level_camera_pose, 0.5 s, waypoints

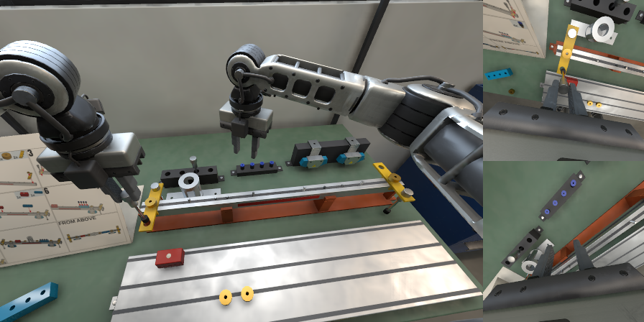R 11 332 360, 1 100 0, 92 -1 -39, 38. L -212 289 195, 0 100 0, 99 0 12, 19. Base. Head -7 46. Camera 502, 0 72 70, 100 0 0
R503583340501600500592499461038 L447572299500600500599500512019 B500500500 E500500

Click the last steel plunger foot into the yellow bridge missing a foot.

R465588348500600500592500461038 L447572299500600500599500512000
